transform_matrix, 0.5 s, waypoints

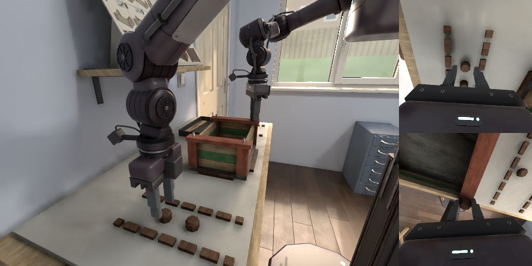R 376 5 139, 0 0 -100, 46 -89 0, 26. L 468 458 52, 0 0 -100, 9 -100 0, 40. Camera 251 702 323, 43 -83 -34, -89 -45 -3
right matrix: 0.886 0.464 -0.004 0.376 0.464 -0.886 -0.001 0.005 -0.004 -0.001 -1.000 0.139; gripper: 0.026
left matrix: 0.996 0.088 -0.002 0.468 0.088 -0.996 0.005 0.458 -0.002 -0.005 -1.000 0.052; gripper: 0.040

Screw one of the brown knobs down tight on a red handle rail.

right matrix: 0.886 0.464 -0.005 0.377 0.464 -0.886 -0.002 0.006 -0.005 -0.001 -1.000 0.138; gripper: 0.042
left matrix: 0.996 0.088 -0.002 0.468 0.088 -0.996 0.006 0.458 -0.001 -0.006 -1.000 0.051
